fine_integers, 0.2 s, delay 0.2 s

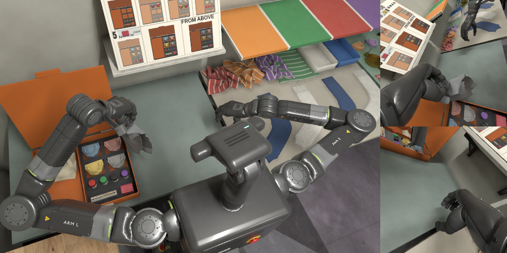R 375 -196 938, 7 8 -99, 71 70 11, 45, tips 15 17 125, 21 77 125, 4 77 125, -13 78 122, -28 79 109. L 387 198 1114, 2 -3 -100, -58 82 -4, 0, tips 16 -42 121, 20 -57 124, 4 -55 124, -12 -53 122, -28 -55 109. Base. Camera -114 215 1901, 46 -23 -86, -34 -94 7
37477,-19570,93753,11921,28605,1570,4531,1467,1686,12467,2071,7726,12528,378,7708,12546,-1269,7786,12168,-2754,7927,10885,38731,19784,111426,-9500,29812,-536,0,1582,-4225,12149,2020,-5690,12449,378,-5480,12378,-1250,-5264,12200,-2761,-5475,10939,0,0,0

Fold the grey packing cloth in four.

37465,-19545,93801,11919,28600,1571,4512,1480,1661,12467,2068,7732,12525,382,7714,12542,-1266,7802,12170,-2749,7945,10883,37030,25435,111580,-12661,28606,-358,0,1725,-5199,11753,2054,-4969,12220,395,-5273,12288,-1249,-5203,12197,-2754,-5471,10940,13,3,-1
